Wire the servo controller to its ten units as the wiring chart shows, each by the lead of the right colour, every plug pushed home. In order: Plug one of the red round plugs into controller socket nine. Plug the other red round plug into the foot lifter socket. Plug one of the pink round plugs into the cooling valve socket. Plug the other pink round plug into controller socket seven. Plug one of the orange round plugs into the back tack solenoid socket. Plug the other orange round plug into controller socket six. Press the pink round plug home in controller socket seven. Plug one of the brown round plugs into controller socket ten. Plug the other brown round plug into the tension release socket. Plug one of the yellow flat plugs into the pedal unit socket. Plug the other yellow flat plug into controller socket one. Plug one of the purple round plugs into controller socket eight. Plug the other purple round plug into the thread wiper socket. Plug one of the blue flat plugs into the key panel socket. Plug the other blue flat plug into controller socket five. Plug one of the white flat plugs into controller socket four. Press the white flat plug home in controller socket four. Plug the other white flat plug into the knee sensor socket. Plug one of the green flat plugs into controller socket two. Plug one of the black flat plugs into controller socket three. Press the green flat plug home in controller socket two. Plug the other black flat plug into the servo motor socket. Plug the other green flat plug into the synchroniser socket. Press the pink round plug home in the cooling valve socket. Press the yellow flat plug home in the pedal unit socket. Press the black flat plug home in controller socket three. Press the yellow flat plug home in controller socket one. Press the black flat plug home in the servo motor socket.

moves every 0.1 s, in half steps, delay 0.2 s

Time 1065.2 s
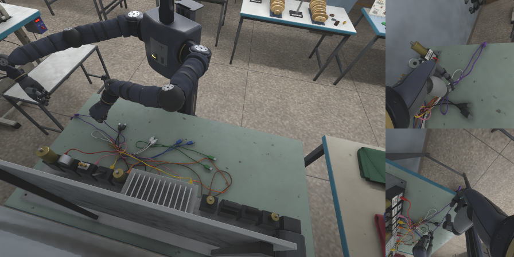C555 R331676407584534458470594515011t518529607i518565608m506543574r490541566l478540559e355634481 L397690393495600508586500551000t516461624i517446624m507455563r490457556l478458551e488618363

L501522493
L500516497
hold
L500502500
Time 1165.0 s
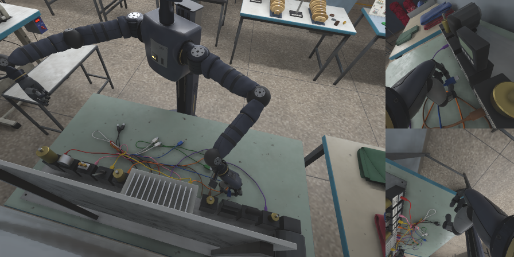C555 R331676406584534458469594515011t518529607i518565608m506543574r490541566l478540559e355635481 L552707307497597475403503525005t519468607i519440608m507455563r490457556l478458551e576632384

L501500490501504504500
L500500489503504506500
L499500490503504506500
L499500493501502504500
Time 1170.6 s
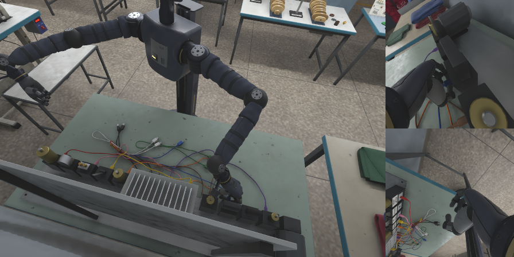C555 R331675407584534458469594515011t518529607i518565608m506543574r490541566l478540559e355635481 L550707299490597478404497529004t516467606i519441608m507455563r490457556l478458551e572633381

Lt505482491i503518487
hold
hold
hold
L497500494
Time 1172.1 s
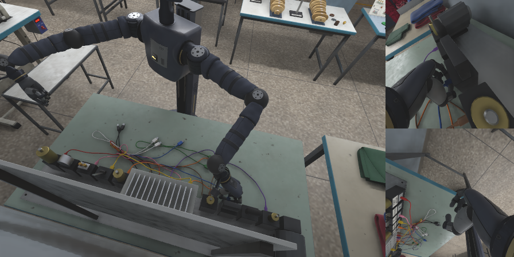C555 R331676406584534458470594515011t518529607i518565608m506543574r490541566l478540559e355635481 L550707300489597478404496529005t519467606i519441608m507455563r490457556l478458551e573633382

hold
hold
L501498501
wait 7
Lt503486494i502514491
L500500503t501495498i501505497
Lt500501500i500499500
L500500503t499502500i499498500
Lt499504500i499497500
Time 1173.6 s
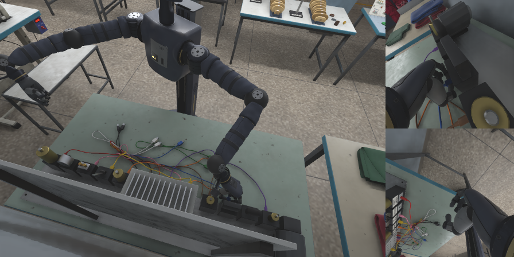C555 R331676406584534458469594515011t518529607i518565608m506543574r490541566l478540559e355635481 L550707300489597478404496529005t519468607i520440608m507455563r490457556l478458551e573633382

Lt499505501i499496500
Lt499505500i499495500m500501505r500502503l501502502
Lt499501499m500502507r501503504l501503503
Lm500502507r500500505l501502506
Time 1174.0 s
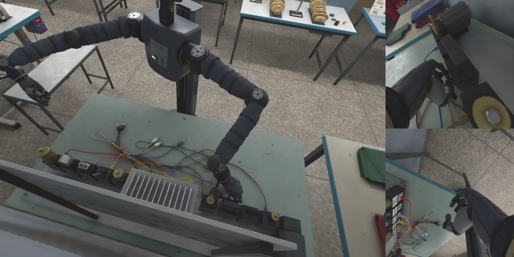C555 R331676406584534458469594515011t518529607i518565608m506543574r490541566l478540559e355635481 L550707300489597478404496529012t518473607i518436608m507455563r490457556l478458551e573633382

Lm500500506r500500503l500501505
Li499500499r500500502
Lm499500503r500500502l500500502
L500498500r500500502
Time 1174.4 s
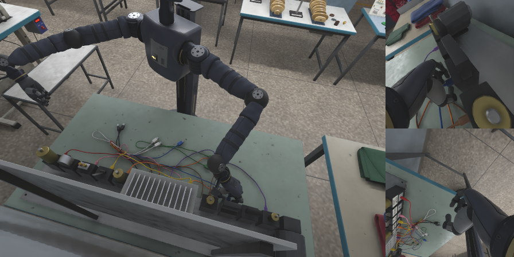C555 R331676406584534458469594515011t518529607i518565608m506543574r490541566l478540559e355635481 L550707300489597478404496529013t517473606i518433608m507457572r490459562l479461557e573633382

L500496500m500500501r500500502l500500502
L500492503r500500502
L500486503
L501482501r500501501
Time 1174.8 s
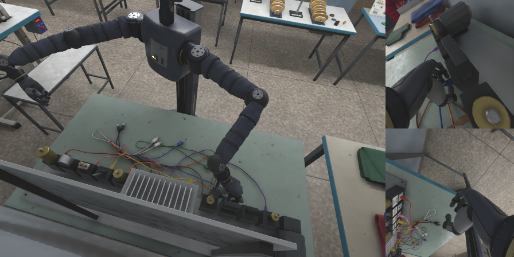C555 R331676406584534458469594515011t518529607i518565608m506543574r490541566l478540559e355635481 L550707300489597478404496529013t517473606i517433607m506457574r490459564l478461559e573632382

L503478503r500501501
L503474509
L503472514
L503470520
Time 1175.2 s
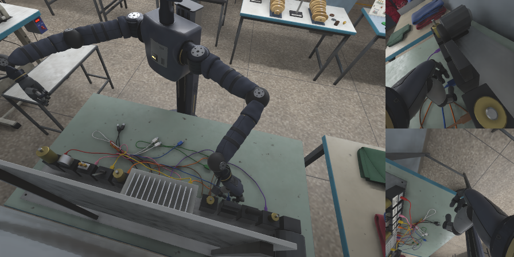C555 R331676406584534458469594515011t518529607i518565608m506543574r490541566l478540559e355635481 L551703301489597478404496529013t517473606i517433607m506457574r490460566l478461560e575632384

L507474527
L510480530
L508488520
hold
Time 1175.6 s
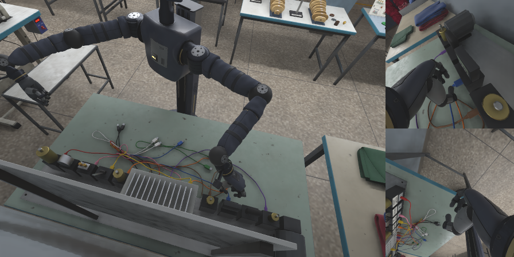C555 R331676406584534458470594515011t518529607i518565608m506543574r490541566l478540559e355635481 L552697306489597478404496529013t517473606i517433607m506457574r490460566l478461560e579630388

hold
hold
hold
hold
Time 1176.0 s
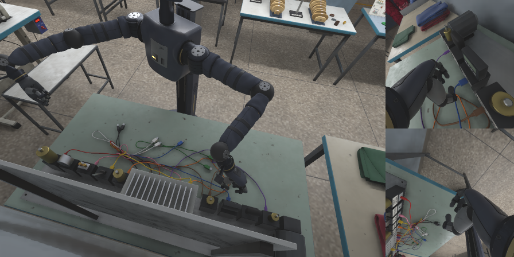C555 R331676406584534458469594515011t518529607i518565608m506543574r490541566l478540559e355635481 L552696307489597478404496529013t517473606i517433607m506457574r490460566l478461560e580630389

hold
hold
Re499500501 Le499490499
hold
Re499500501 Le499486499
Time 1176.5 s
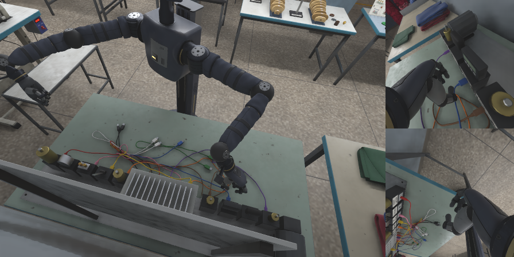C555 R331676406584534458469594515011t518529607i518565608m506543574r490541566l478540559e355635481 L552696307489597478404496529013t517473606i517433607m506457574r490460566l478461560e580629389

hold
Re499500499 Le499488499
hold
Re499500499 Le497486497
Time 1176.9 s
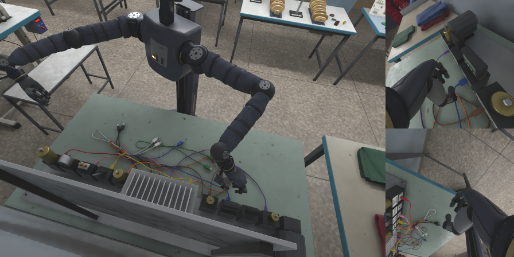C555 R331676406584534458469594515011t518529607i518565608m506543574r490541566l478540559e355635481 L552696307489597478404496529013t517473606i517433607m506457574r490460566l478461560e579627388

hold
Le494484497
hold
Le494482497
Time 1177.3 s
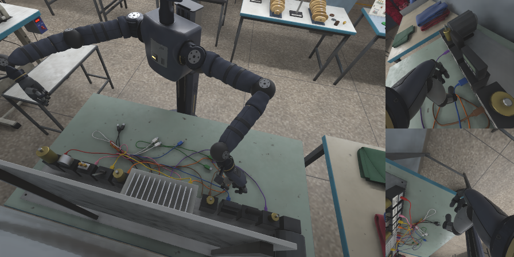C555 R331676406584534458469594515011t518529607i518565608m506543574r490541566l478540559e355635481 L552696307489597478404496529013t517473606i517433607m506457574r490460566l478461560e578624388

hold
Le493478496
L500498500e492472494
Le489470494
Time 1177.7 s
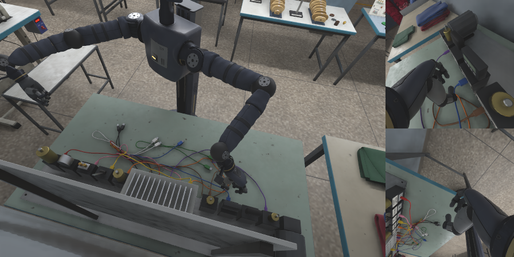C555 R331676406584534458469594515011t518529607i518565608m506543574r490541566l478540559e355635481 L552696307489597478404496529013t517473606i517433607m506457574r490460566l478461560e577621387

Le489470494
Le484466493
Le480460491
Le476458490
